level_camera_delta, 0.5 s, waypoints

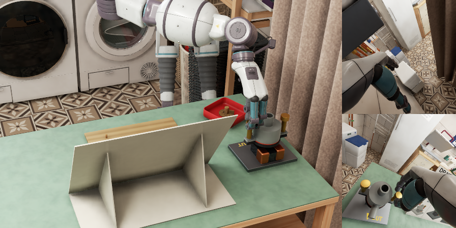R 255 891 1390, -2 100 0, 18 0 -98, 22, tips 21 37 153, 34 79 155, 8 79 154. L 944 837 1780, 0 100 0, -12 0 99, 119, tips 21 13 152, 30 -130 154, 6 -130 154. Camera 1035, 1 53 85, 100 -2 0

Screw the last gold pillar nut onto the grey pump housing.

R499501499502413498496t500503500i500496500m501498500 L500500500500500500500
